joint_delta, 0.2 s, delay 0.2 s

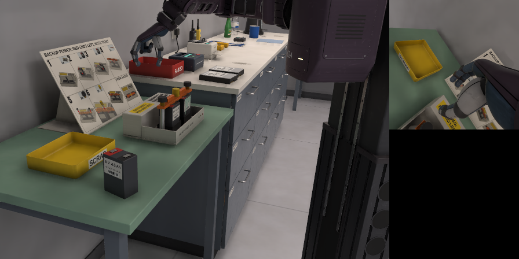R joints 86 76 -84 128 58 -75 64, 454 -273 262, 0 1 -100, 99 -15 0, 46, tips 13 10 105, 20 69 105, 5 68 105, -9 33 56, -18 33 50. Torso joints 739. Base. Camera 548 866 484, -19 -92 -35, -98 19 4

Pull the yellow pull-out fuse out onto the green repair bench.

R426635468558407532597479t500507499i500493499m500494499r500500498l500500498 B500500500
